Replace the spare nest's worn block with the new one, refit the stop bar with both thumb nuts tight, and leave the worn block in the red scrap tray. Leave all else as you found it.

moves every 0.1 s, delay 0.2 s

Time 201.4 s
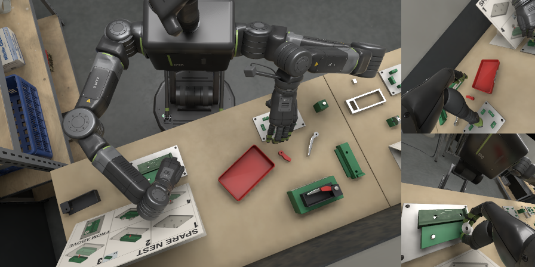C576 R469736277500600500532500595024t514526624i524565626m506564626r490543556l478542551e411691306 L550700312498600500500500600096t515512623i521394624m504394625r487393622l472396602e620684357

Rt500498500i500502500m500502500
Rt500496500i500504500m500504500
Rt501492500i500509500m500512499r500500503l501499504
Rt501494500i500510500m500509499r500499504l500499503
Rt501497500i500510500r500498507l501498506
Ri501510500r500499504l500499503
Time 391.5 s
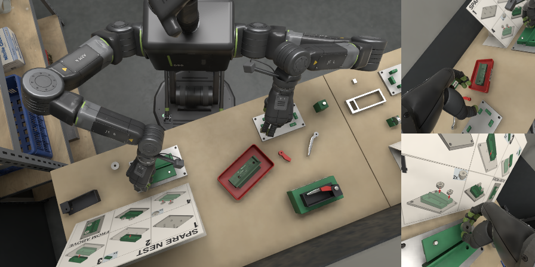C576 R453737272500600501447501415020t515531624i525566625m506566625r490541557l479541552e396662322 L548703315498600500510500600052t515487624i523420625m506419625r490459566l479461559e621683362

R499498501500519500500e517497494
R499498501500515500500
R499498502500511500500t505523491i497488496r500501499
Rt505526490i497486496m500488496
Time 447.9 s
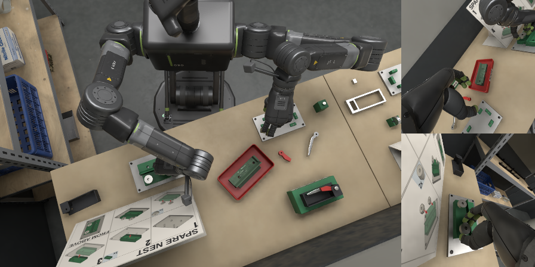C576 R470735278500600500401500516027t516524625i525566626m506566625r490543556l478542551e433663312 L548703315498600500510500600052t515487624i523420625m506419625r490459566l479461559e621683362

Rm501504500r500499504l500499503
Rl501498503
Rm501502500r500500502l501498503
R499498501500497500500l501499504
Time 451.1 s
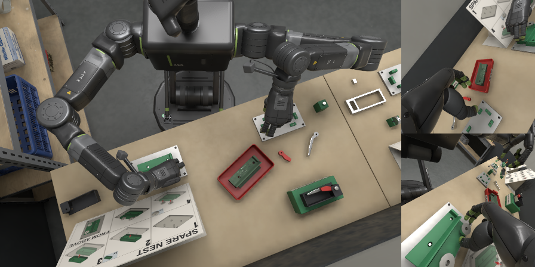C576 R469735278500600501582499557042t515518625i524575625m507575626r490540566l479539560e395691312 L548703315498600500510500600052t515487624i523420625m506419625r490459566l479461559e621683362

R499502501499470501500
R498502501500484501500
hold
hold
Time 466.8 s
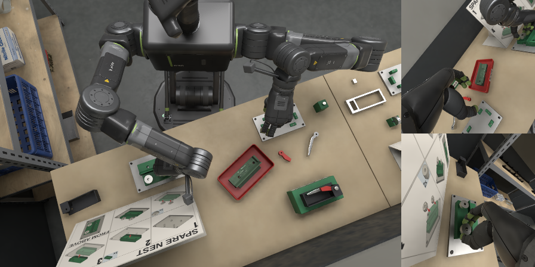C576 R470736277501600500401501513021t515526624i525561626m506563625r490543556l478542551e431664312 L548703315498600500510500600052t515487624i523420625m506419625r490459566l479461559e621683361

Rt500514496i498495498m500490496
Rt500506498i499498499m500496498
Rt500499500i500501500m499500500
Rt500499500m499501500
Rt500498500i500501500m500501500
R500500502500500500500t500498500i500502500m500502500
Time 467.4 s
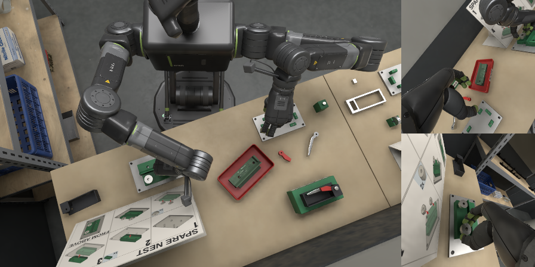C576 R470736277500600500401501516023t515525624i524563626m506564626r490543556l478542551e431664311 L548703315498600500510500600052t515487624i523420625m506419625r490459566l479461559e621683362

R499500501t500496500i500504500m500505500e504497501
Rt500492500i500513499m500510500r500499502l500499501
Rt500495500i499511499r500498506l501498506
Rt500498500i499506500r500499504l500498504
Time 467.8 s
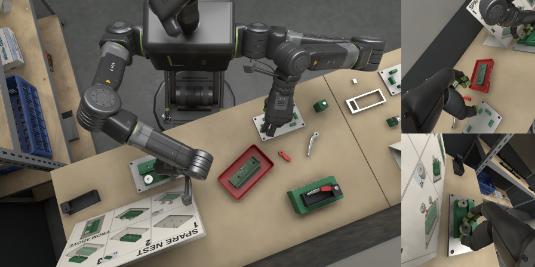C576 R470736277500600500401500516031t515521624i525567626m506568626r490543556l478542551e432663312 L548703315498600501510500600052t515487624i523420625m506419625r490459566l479461559e621683362

R499499501t500501500m500504500r500497504
Rm500504500r500499505l501499503
Ri500499500m500504500l501499503
R499497501500494500500m500504501r500501503
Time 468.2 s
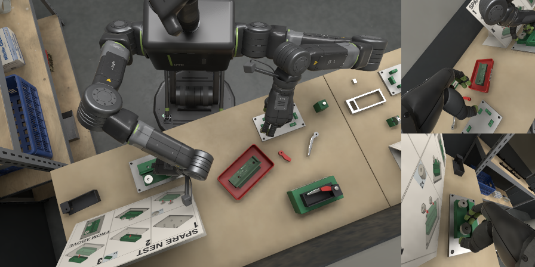C576 R470736277500600500401500516042t515518624i524576626m506573625r490540562l478539555e432663312 L548703315498600501510500600052t515487624i523420625m506419625r490459566l479461559e621683362

R499495501500486500500l500500502
R499495501500472500500r500500501
R499496501500459500500m500499500
R499498501500451500500m500498500
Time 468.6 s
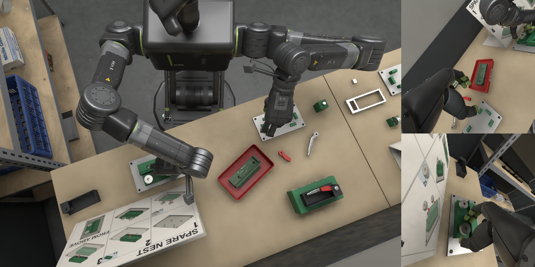C576 R470735278500600500400500507043t515518624i524575626m506577626r490540565l479538558e431663312 L548703315498600500510500600052t515487624i523420625m506419625r490459566l479461559e621683362

R499499501499450499500e471489510
R499499501499450499500
R499499501500450500500
R499499501500450500500e457501512
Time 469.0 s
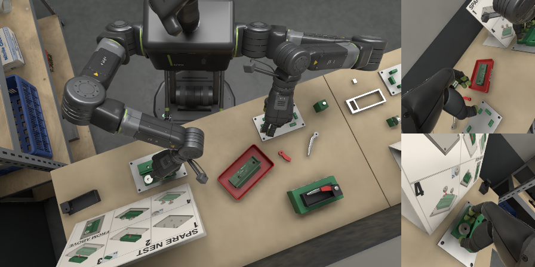C576 R470735278500600500420500440042t515518624i524575626m506576626r490540566l479538559e418658317 L548703315498600500510500600052t515487624i523420625m506419625r490459566l479461559e621683362

R499499501500450499500
R499499501500450499500e452510515
R498498501500450499500
R498499501500451500500e457517515
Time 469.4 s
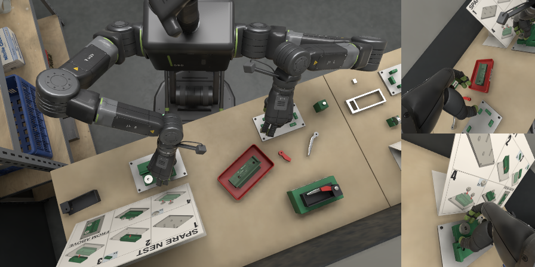C576 R470735279500600501479501402042t515518624i524575626m506576626r490540566l479538559e400660322 L548703315498600500510500600052t515487624i523420625m506419625r490459566l479461559e621684361

R498500501500452499500
R499500500500455499500e472517510
R499499500500459499500
R499498500500463499500
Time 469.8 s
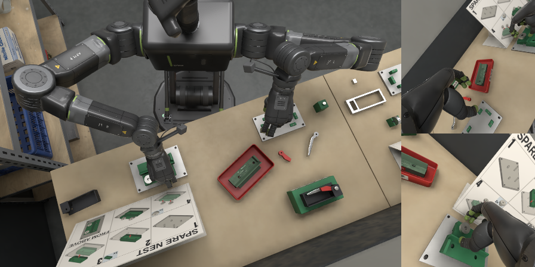C576 R470735279499600501538501408042t515518624i524575626m506576626r490540566l479538559e388665326 L548702315498600500510500600052t515487624i523420625m506419625r490459566l479461559e621683362

R499500500500463499500e487532496
R499499499500462499500
R499500500500459500500
R499499501500455500500
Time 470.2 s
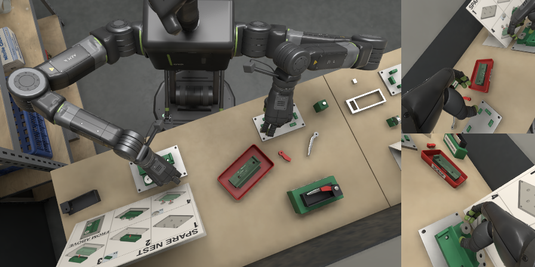C576 R469734279500600501581501442042t515518624i524575626m506576626r490540566l479538559e381674327 L548703315498600500510500600052t515487624i523420625m506419625r490459566l479461559e621683362

R500499501500452500500e517525480
R500499501500450499500
R500500501500450499500
R500500501500450500500e537510476
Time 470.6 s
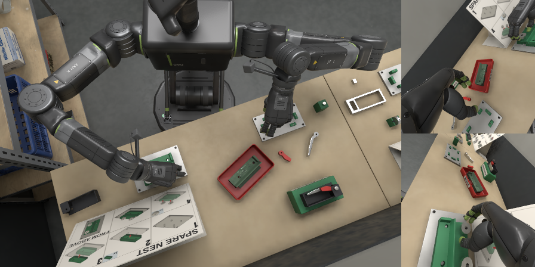C576 R468735278499600501600501498042t515518624i524575626m506576626r490540566l479538559e383686321 L548703315498600500510500600052t515487624i523420625m506419625r490459566l479461559e621683362

R500499501499449500500
R500498501499449500500e545501479
R500499501500453501500
R500501501500464501500
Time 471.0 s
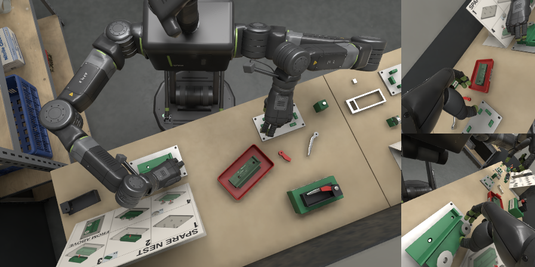C576 R468735278500600500577500564042t515518624i524575626m506576626r490540566l479538559e397692311 L548703315498600500510500600052t515487624i523420625m506419625r490459566l479461559e621684362

R499503501500478501500
R498502501499489501500
hold
hold
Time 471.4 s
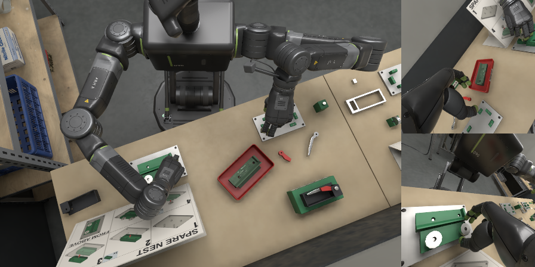C576 R469735278501600501534499594042t515518624i524575626m506576626r490540566l479538559e411693306 L548703315498600500510500600052t515487624i523420625m506419625r490459566l479461559e621683362

hold
Rt500505500i500495500m500495500
Rm500494500
Rt500505500i500494500m500494500
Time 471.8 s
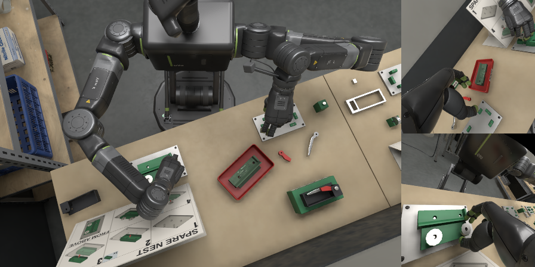C576 R469735278500600500533500595042t515518624i524575626m506575626r490540566l479538559e411692306 L548703315498600500510500600052t515487624i523420625m506419625r490459566l479461559e621683362

Rt500504500i500494500m500494500
Rt500504500i500494500m500494500
Rt500504500i500493500m500494500
Rt500499500i500493500m500494500
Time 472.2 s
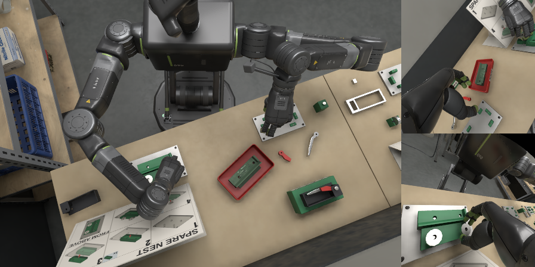C576 R469735278500600500533500595028t515525625i524568626m506566626r490540566l479538559e411692306 L548703315498600500510500600052t515487624i523420625m506419625r490459566l479461559e621683362

Ri500493499m500499499
Rt500502500i500497500m500497499
Rt501509499i499496499m500495498r500500499l500501500
Rt501515497i498493498m500492497r500500497l500501498
Rt501517495i498491496m500490496l501500497
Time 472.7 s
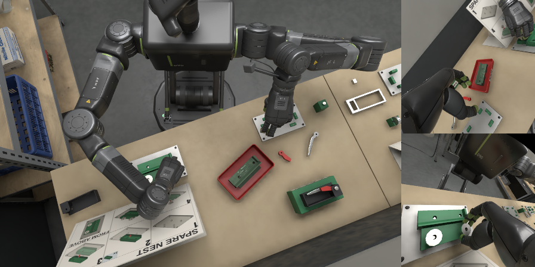C576 R469735278500600500533500595024t515524625i524562626m506564626r490540566l479538559e411693306 L548703315498600500510500600052t515487624i523420625m506419625r490459566l479461559e621683362

Rt501513496i499492497m499491496r500500497l501500497
R499499500500501500500t501512497i499493498m499492497r500500497l501501497
R499499500500507500500t501513497m499491497r500500497l500500498
R500499500500514500500t501515496i498492497m500490496r500500497l500500498e489497504
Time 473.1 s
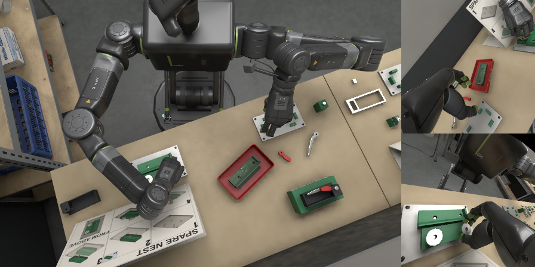C576 R469736278500600500533500594021t515527624i524562625m506564626r490540563l479539557e411693306 L548703315498600500510500600052t515487624i523420625m506419625r490459566l479461559e621683362

R499499501500525500500t501517496i498490497m500489496r500500497l500500498
R499499501500534500500i498491497l500501498
R499499501500539500500t501517495r500501498l500501498e465498515
R499499500499541499500
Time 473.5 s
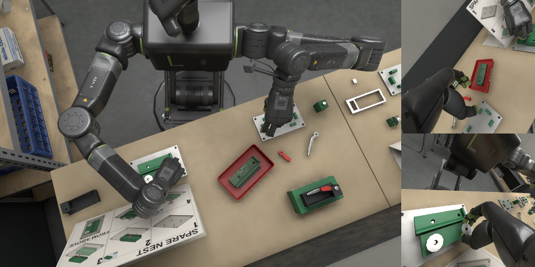C576 R469736278499600500550500587021t515527624i524562625m506564626r490540559l479540554e407692307 L548703315498600500510500600052t515487624i523420625m506419625r490459566l479461559e621683362

R499499500499542499500
R499499500500542499500r499501499l500501499e467493519
R498499500500541500500
R498499500500541500500
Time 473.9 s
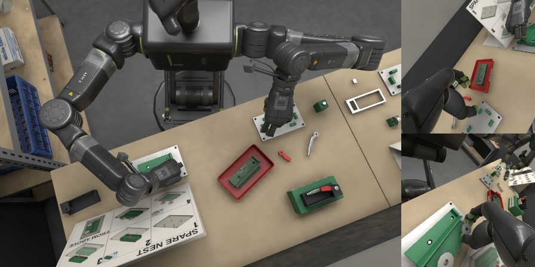C576 R469736278499600500591500541021t515527624i524562625m506564626r490541557l479541552e390690316 L548703315498600500510500600052t515487624i523420625m506419625r490459566l479461559e621683362

R498499500500541500500r500501499e479481520
R498499501500541499500
R498499501499540500500
R498499501499540500500e497470513
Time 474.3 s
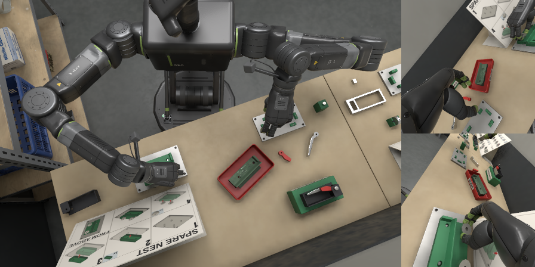C576 R469736279499600501600501493021t515527624i524562625m506564626r490542556l478542551e383686321 L548703315498600500510500600052t515487624i523420625m506419625r490459566l479461559e621683362

R498499501500539500500
R498499501500539500500
R498499502500540500500e515472502
R498499502500541500500
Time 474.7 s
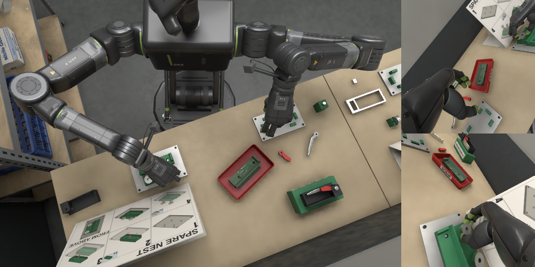C576 R470736279500600501581501442021t515527624i524562625m506564626r490542556l478542551e381674326 L548703315498600501510500600052t515487624i523420625m506419625r490459566l479461559e621683362

R498499502500541500500
R498499502500541501500
R498499502500541501500e533483488
R498499503500541501500
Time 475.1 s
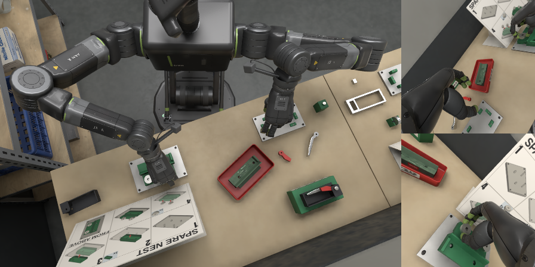C576 R470736279501600501532501405021t515528624i524562626m506564626r490542556l478542551e391664324 L548703315498600500510500600052t515487624i523420625m506419625r490459566l479461559e621683362

R498499503500541501500
R498500503500541500500e540490488
R498499503500542500500t500515496m499488495r500501500
R498499503500542501500
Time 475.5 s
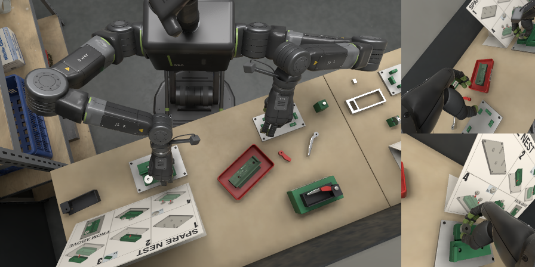C576 R470736278501600500483500401021t515528624i524562626m506564626r490542556l478542551e401660321 L548703315498600500510500600052t515487624i523420625m506419625r490459566l479461559e621683362

R498500503501541501500e537500490
R498499503501541500500
R499499503501541500500
R499499504501541501500
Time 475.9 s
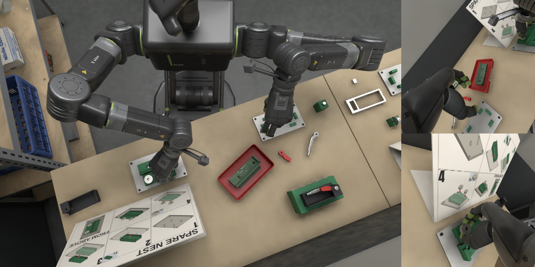C576 R471736278501600500432500426021t515527624i524562626m506564626r490543556l478542551e416658316 L548703315498600501510500600052t515487624i523420625m506419625r490459566l479461559e621683362

R499499504501541501500e526508493
R500499503500541500500
R500499503500536500500
R500499503501528500500
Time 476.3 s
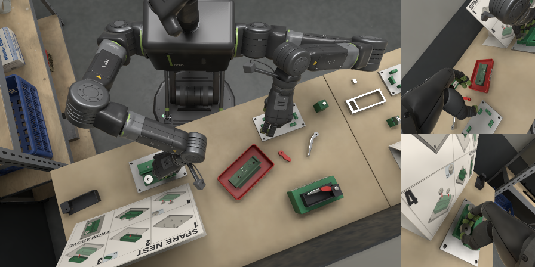C576 R470736277500600500403500475021t516527624i524562625m506563626r490543556l478542551e427661313 L548703315498600500510500600052t515487624i523420625m506419625r490459566l479461559e621683362

R500499503501517500500
R500499503500508500500t498516495i499491497
hold
hold
